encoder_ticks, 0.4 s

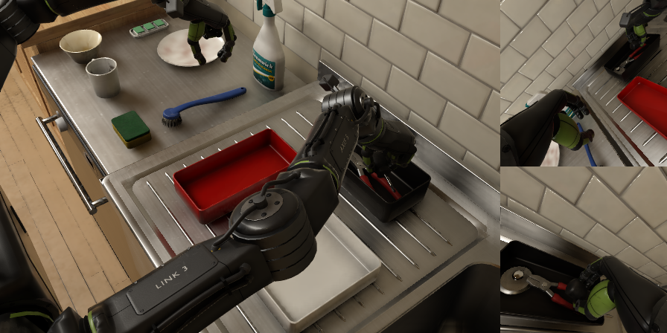R joints 99 4 -112 41 78 -57 61, 730 -85 980, 7 1 -100, 97 -25 7, 25, tips 14 20 124, 23 63 125, 4 58 125, -10 43 56, -22 42 51. L joints 106 54 -84 93 83 -76 29, 557 262 1104, -1 0 -100, -98 20 1, 28, tips 16 -25 124, 24 -68 125, 6 -68 125, -10 -40 66, -21 -39 60. Torso joints 395. Camera 143 -501 1688, 38 57 -73, 83 -56 -2
3175,2093,771,2511,2936,1396,2740,25,14,20,124,23,63,125,4,58,125,-10,43,56,-22,42,51,3251,2662,1089,3106,2992,1186,2379,28,16,-25,124,24,-68,125,6,-68,125,-10,-40,66,-21,-39,60,395

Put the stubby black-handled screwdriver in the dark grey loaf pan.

3129,2091,764,2512,2898,1429,2775,10,17,53,113,21,45,119,5,42,117,-10,43,56,-22,42,51,3251,2662,1089,3107,2992,1186,2379,28,15,-25,124,24,-68,125,6,-68,126,-10,-40,66,-21,-39,60,395
